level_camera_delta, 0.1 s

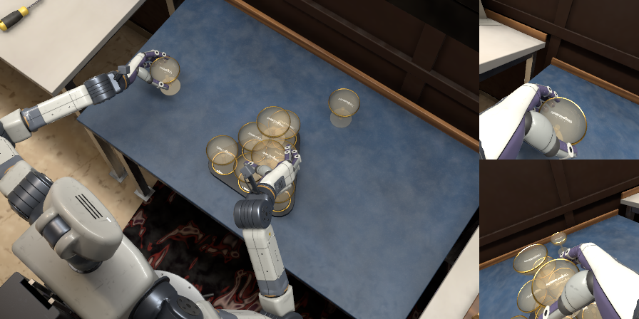R 4 1584 662, -27 61 75, 94 1 34, 96, tips 15 -13 123, 21 103 125, 4 106 125, -13 107 122, -27 101 104. L -302 1704 991, 80 60 3, 4 0 -100, 80, tips 14 1 125, 21 -96 125, 4 -93 126, -13 -89 122, -28 -91 109. Base. Camera 2560, -4 92 38, 100 5 0

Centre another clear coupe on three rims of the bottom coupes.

R507484495t500502501i501504499m500500500r500500500l499503498 L507482491500501500485t501488501i500509501m500501500r500500500l500500500 B500500500
